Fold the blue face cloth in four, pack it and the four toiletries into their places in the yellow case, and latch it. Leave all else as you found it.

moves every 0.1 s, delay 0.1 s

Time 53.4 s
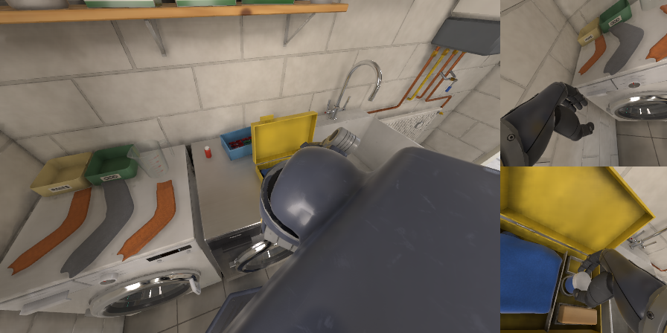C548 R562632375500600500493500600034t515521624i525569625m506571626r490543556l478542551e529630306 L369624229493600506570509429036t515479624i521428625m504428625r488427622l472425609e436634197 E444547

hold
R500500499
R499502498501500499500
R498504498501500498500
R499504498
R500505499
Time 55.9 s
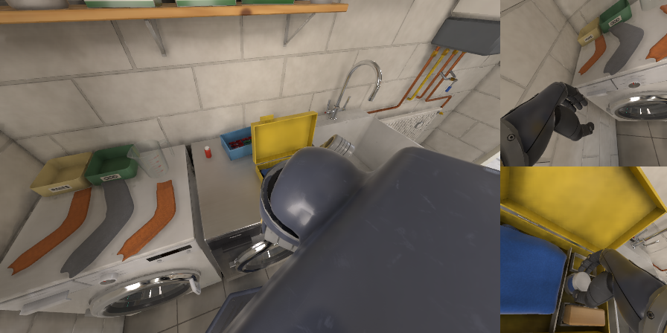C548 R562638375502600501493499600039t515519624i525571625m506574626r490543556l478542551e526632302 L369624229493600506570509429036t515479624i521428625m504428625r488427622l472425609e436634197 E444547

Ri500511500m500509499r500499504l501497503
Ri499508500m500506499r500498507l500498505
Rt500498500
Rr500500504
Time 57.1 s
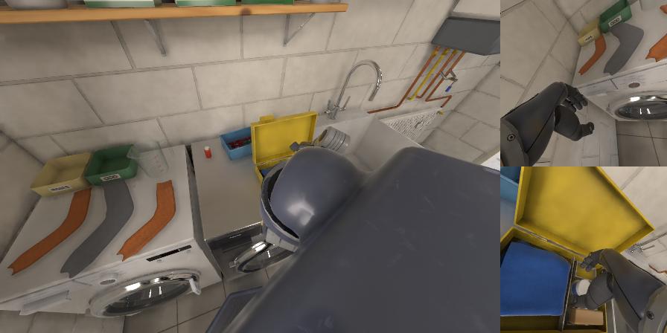C548 R551628372502600501493499600058t515510625i524583625m506583625r490540566l479539559e526632304 L369624229493600506570509429036t515479624i521428625m504428625r488427622l472425609e436634197 E444547

R449492487
R450494489
R450496490
R450497490
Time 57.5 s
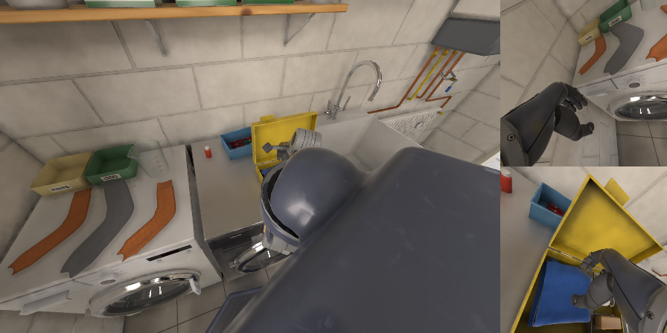C548 R529626367502600501493499600058t515510625i524583625m506583625r490540566l479539559e520634297 L369624229493600506570509429036t515479624i521428625m504428625r488427622l472425609e436634197 E444547

R449498492
R449499494
R449499498500500501500
R449500502
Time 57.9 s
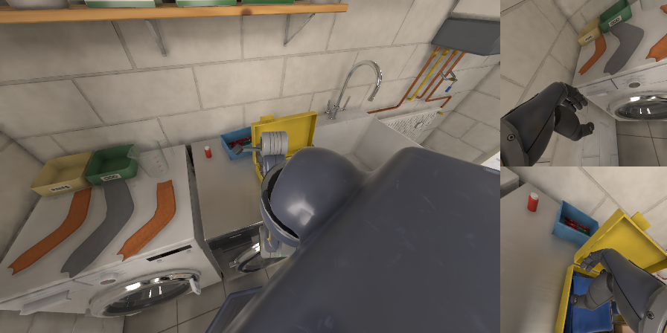C548 R507625365502600501493499600058t515510625i524583625m506583625r490540566l479539559e516635294 L369624229493600506570509429036t515479624i521428625m504428625r488427622l472425609e436634197 E444547

R450500509e493495517
R451500516500499501500
R456499524
R459499530500500501500
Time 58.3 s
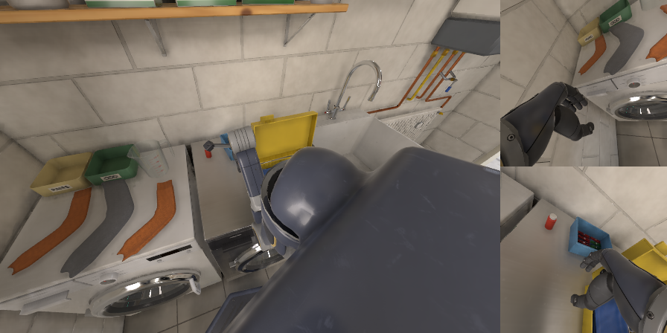C548 R485625370501600501493499600058t515510625i524583625m506583625r490540566l479539559e513634300 L369624229493600507570509429036t515479624i521428625m504428625r488427622l472425609e436634197 E444547

R462499533
R463499534
R466499532
R469499530
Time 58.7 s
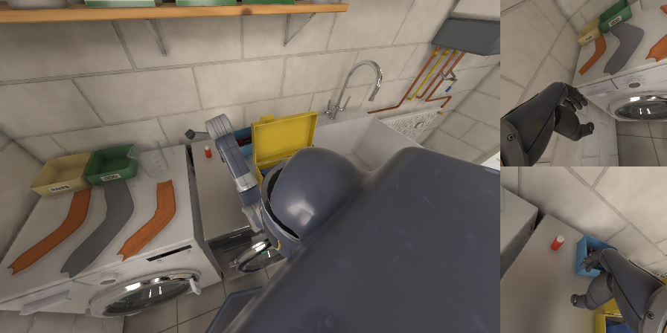C548 R468625385501600500493500600058t515510625i524583625m506583625r490540566l479539559e506627313 L369624228493600507570509429036t515479624i521428625m504428625r488427622l472425609e436634197 E444547

R470499529500500501500
R470499529
R469499529
R470500528
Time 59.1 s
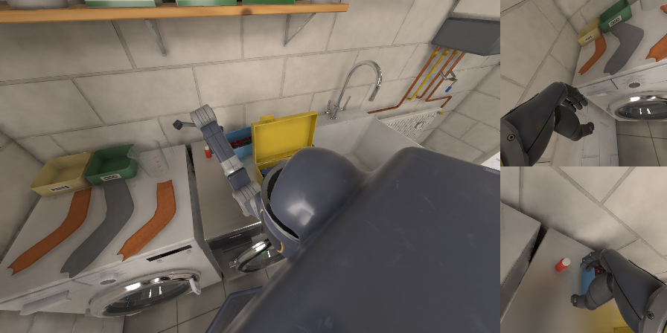C548 R454625398501600499494501600058t515510625i524583625m506583625r490540566l479539559e498619322 L369624228493600507570509429036t515479624i521428625m504428625r488427622l472425609e436634197 E444547

R478504521e491484513
R487510512
R495509506
R498505502
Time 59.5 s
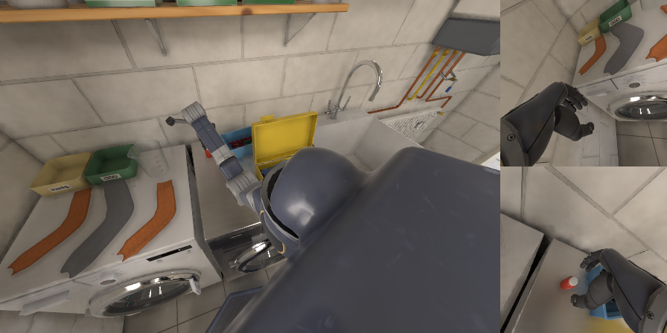C548 R445628406501600499493501600058t515510625i524583625m506583625r490540566l479539559e493612328 L369624228493600506570509429036t515479624i521428625m504428625r488427622l472425609e436634197 E444547

R500501501
hold
hold
R501507499t500502500i500497500m500498500
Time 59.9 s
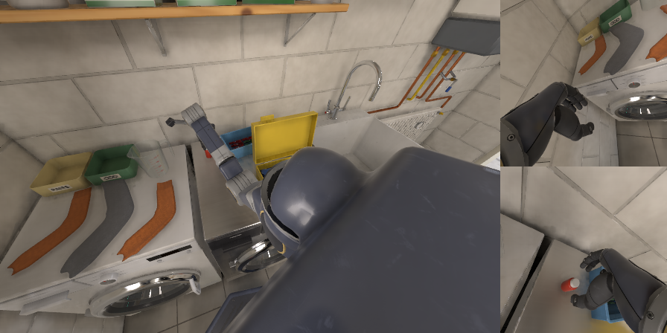C548 R445629407500600500493500600058t515510625i524583625m506583625r490540566l479539559e493612328 L369624228493600506570509429036t515479624i521428625m504428625r488427622l472425609e436634197 E444547

R501514499t500505500i500495500m500495500
R501518500500499501500i500495500
R500517500t500504500i500495500m500495500
R500516499t500504500m500496500
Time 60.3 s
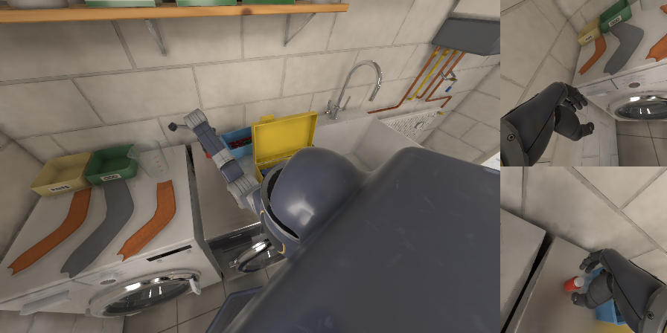C548 R445635407500600500493500600049t515514625i524578625m506579625r490540566l479539559e494614326 L369624228493600506570509429036t515479624i521428625m504428625r488427622l472425609e436634197 E444547

R500513499m500499500
R501508499t500509499i500496499m500496499r500501498l500500499
Rt500501500i500499500m500499500r500501500l501500500
Ri500501500r500500501
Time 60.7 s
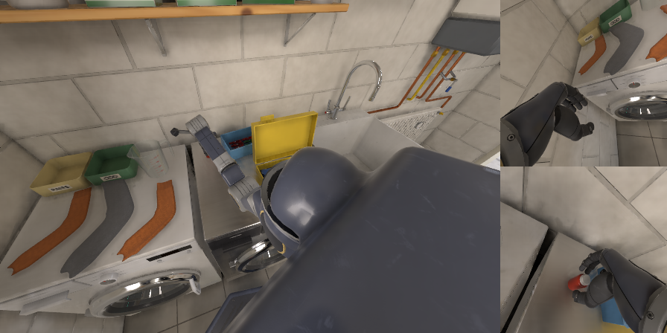C548 R445640407500600500492500600039t515520624i524574625m506575625r490540565l479539559e495616324 L369624228493600506570509429036t515479624i521428625m504428625r488427622l472425609e436634197 E444547

Rl500500501
Rt500504500i500496500m500496500
R500499499t500512500i500489500m500488500
Rt500512500i500489500
Rt500512500i500488500m500488500
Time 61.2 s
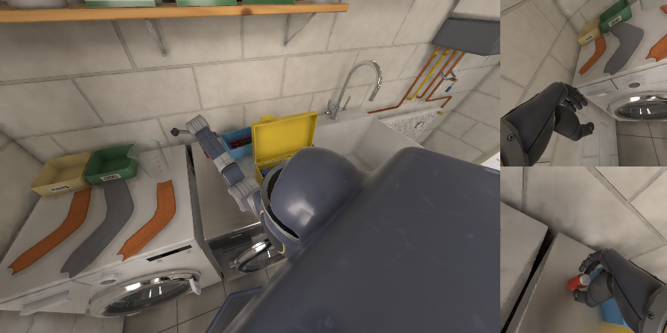C548 R445640407500600500493500600033t515523625i524571625m506571625r490540566l478539560e495616324 L369624228493600506570509429036t515479624i521428625m504428625r488427622l472425609e436634197 E444547

Rt500502499i500500499m500499499r500500499
Rt500509497i499499499m500497498r500500497l501500498
Rt501515495i499498498m500495496
Rt501511497i499497499m500495498r500500497l501500497
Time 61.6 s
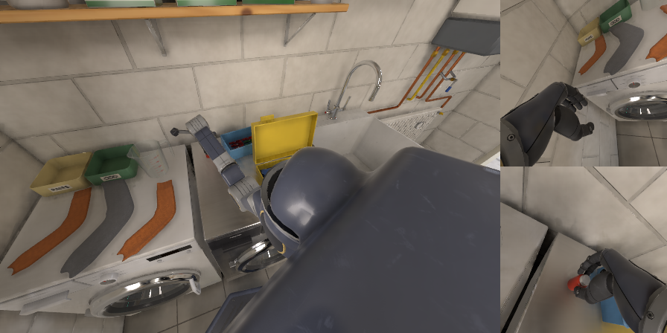C548 R444640407500600500492500600023t515528624i523566625m506567626r490540565l479539559e495616324 L369624228493600506570509429036t515479624i521428625m504428625r488427622l472425609e436634197 E444547

Rt500511497i500494499m500492497r500500497l501500497
Rr500500497
Rr500500497l500500498
Ri499495499r500500497l500500498
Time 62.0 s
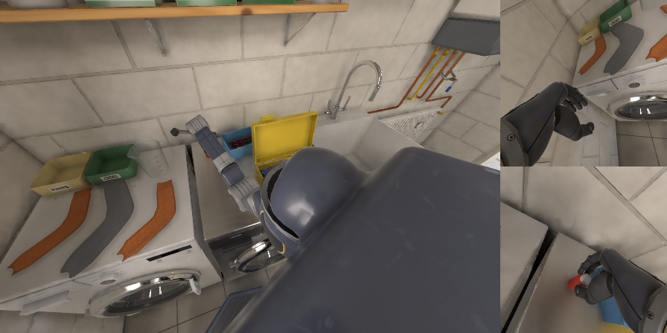C548 R444640407500600500492500600022t515529624i524565625m506567625r490540562l479539556e495616324 L369624228493600506570509429036t515479624i521428625m504428625r488427622l472425609e436634197 E444547

hold
R501497498r500501497l500501498
R505489495
R510481489
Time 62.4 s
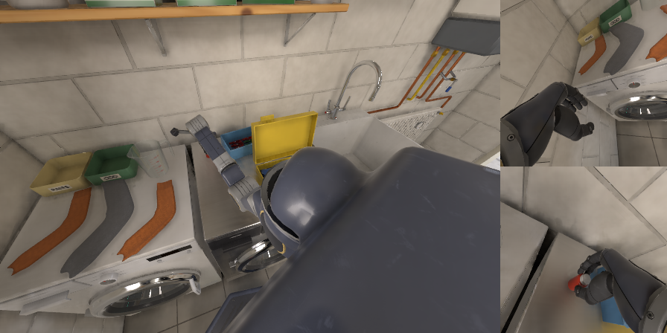C548 R444640407500600500493500600022t515528624i524565625m506567625r491540559l479539553e495616324 L369624228493600506570509429036t515479624i521428625m504428625r488427622l472425609e436634197 E444547

R522482479r499501499l500501499
R534487470t501512497
R540489466t501514496i499494498m500491497r499501499l500501499
R541488466t501515496i499493498r500501499l500501499
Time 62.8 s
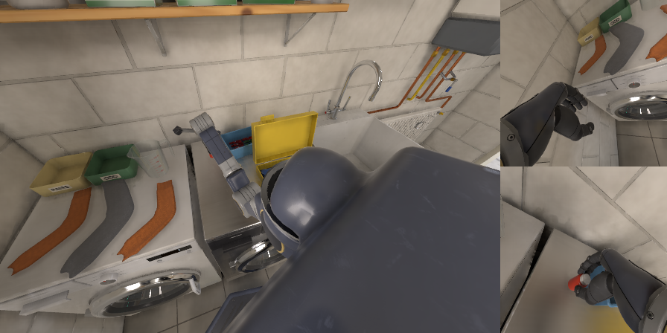C548 R453633399499600500493500600022t515528624i524565625m506567625r490541557l478541552e499621320 L369624228494600506570509429036t515479624i521428625m504428625r488427622l472425609e436634197 E444547

R541488466t501516496m499490497r500502499
R541488465
R541488466
R541487467
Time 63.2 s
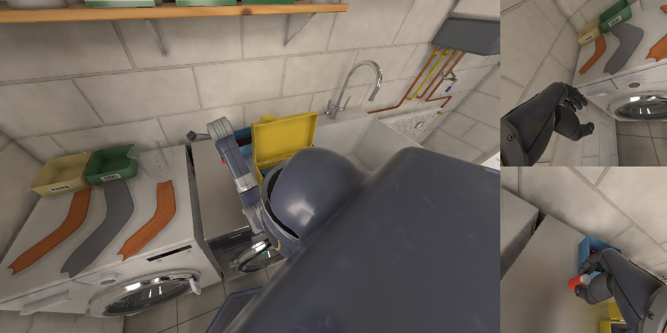C548 R471628384499600501493499600022t515528624i524564625m506566625r490543556l478542551e507629310 L369624228494600506570509429036t515479624i521428625m504428625r488427622l472425609e436634197 E444547

R542487469
R544488472
R548490479e514504491
R552492486e514502495
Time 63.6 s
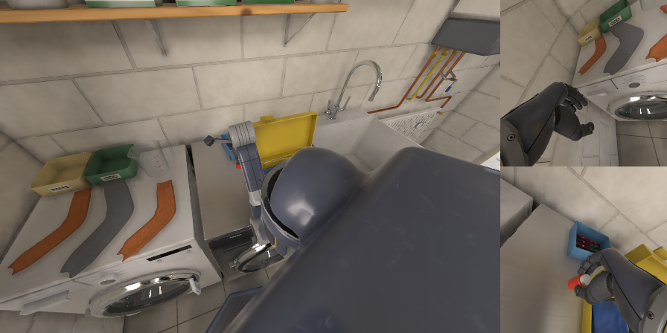C548 R489622371499600501493499600022t515528624i524564625m505566625r490543556l478542551e512633303 L369624228494600507570509429036t515479624i521428625m504428625r488427622l472425609e436634197 E444547

R554494495t501514496i499495499m501492497e512501499
R553496502t501515495i499494498m501491496
R552497508t501516495i499493498
R552498511500501499500
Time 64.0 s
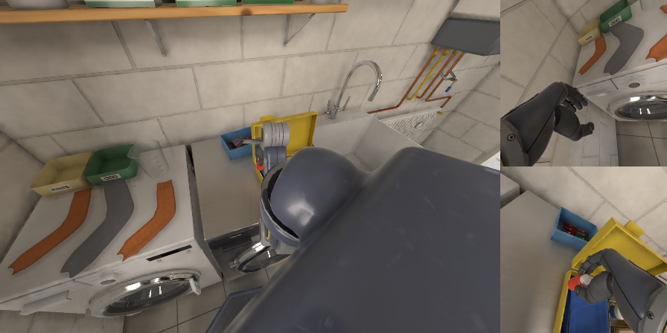C548 R511620368499600500492500600022t515528624i524564625m506566625r490543556l478542551e517633302 L369624229493600507570509429036t515479624i521428625m504428625r488427622l472425609e436634197 E444547

R552498511
R552498511
R552498512
R552498513
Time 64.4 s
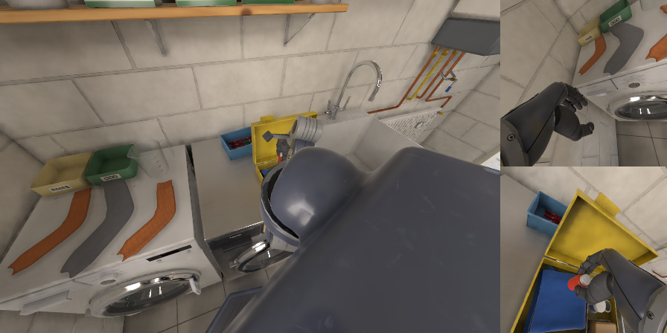C548 R534619373500600500493500600022t515528624i524564625m507566625r490543556l478542551e523631307 L369624229494600507570509429036t515479624i521428625m504428625r488427622l472425609e436634197 E444547

R551499512
R550501510
R547504508
R543508505
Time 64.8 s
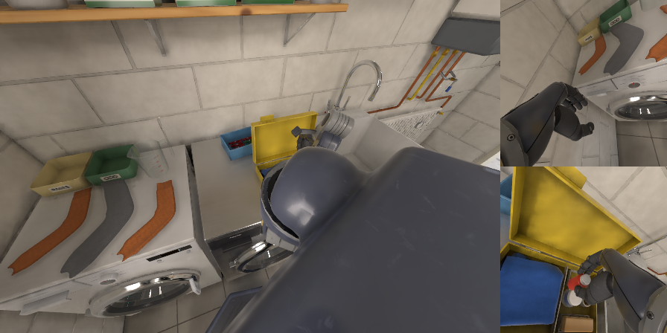C548 R559620379500600500493500600022t515528624i524564625m507566625r490543556l478542551e533625315 L369624229493600507570509429036t515479624i521428625m504428625r488427622l472425609e436634197 E444547

R539512502
R534516499
R522519498
R511519498
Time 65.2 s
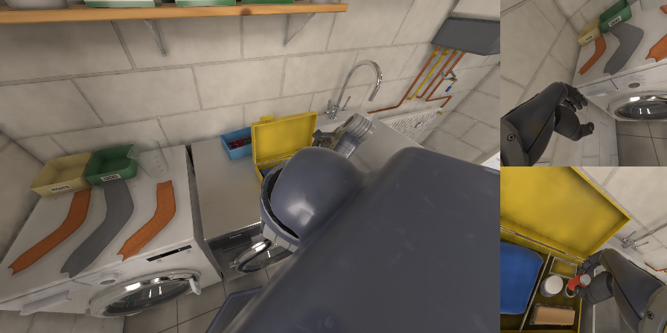C548 R573625380500600500493500600022t515528624i524564625m507566625r490543556l478542551e537624315 L369624229493600506570509429036t515479624i521428625m504428625r488427622l472425609e436634197 E444547

R503512499t501514496i499495499m499492497
R501505499t501511497i499496499m499493497
hold
Rm500493498
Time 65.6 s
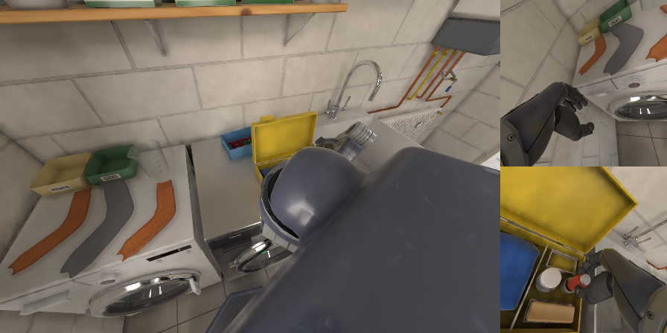C548 R576631380500600500493500600022t516528624i524564625m506566625r490543556l478542551e536625313 L369624229493600506570509429036t515479624i521428625m504428625r488427622l472425609e436634197 E444547

hold
hold
hold
hold
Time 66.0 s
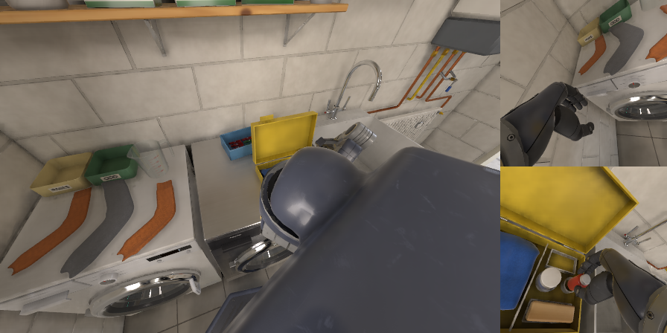C548 R576631380500600500493500600022t516528624i524564625m506566625r490543556l478542551e536625313 L369624229493600506570509429036t515479624i521428625m504428625r488427622l472425609e436634197 E444547

R499499498
hold
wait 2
R500501498501500500500
R499503497502500500500
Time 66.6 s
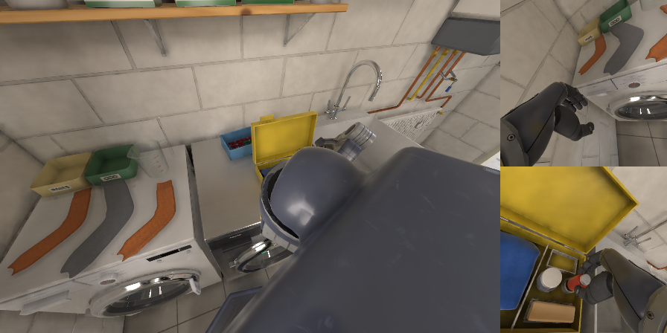C548 R576631379500600500493500600022t516528624i524564625m506566625r490543556l478542551e536625313 L369624229493600506570509429036t515479624i521428625m504428625r488427622l472425609e436634197 E444547

R499505498
R500505499
R501505499
R500507498
